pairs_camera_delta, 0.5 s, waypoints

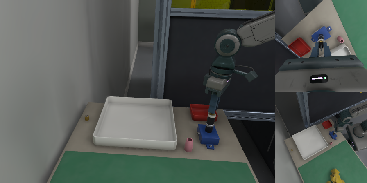R 254 55 761, -3 88 47, -56 37 -74, 15. Camera 523, 2 -89 -46

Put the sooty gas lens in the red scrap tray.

position x=+0 y=+0 z=+0 rotation rx=-0.2 ry=+6.2 rz=+3.2 grip=+15
